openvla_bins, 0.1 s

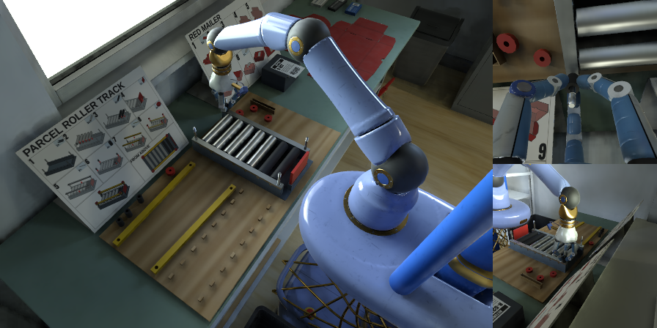R -74 -205 1182, 2 61 79, -94 28 -20, 12, tips 0 -17 146, 11 5 145, -12 5 145. Base. Camera 900, 0 -61 -79

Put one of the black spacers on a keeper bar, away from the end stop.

128 128 128 128 128 128 0 128 125 130 130 130 130 126 130 130 128 128 128
